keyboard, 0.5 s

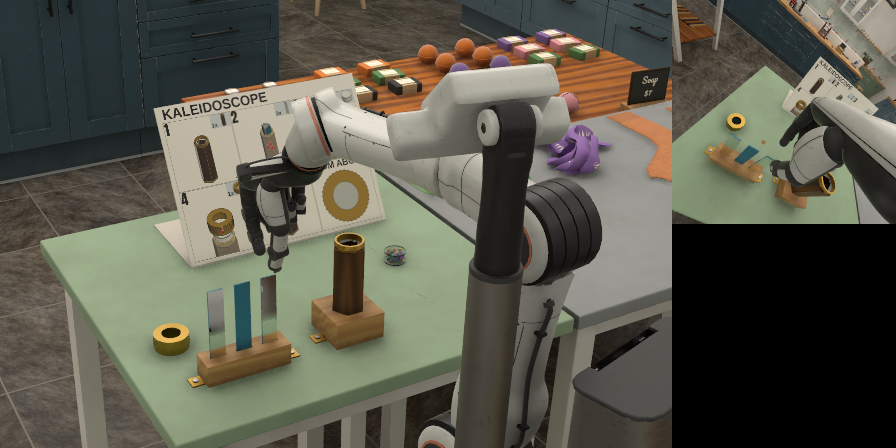R -92 844 1509, 0 100 0, -49 0 87, 16, tips 22 40 177, 22 93 178, 9 62 106, -14 57 94, -31 55 85. Camera 1043, 1 47 88, 100 -2 0

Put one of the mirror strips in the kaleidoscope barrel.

> d2 f34 s3 x6 thumb 0 5 -1 index 1 -5 0
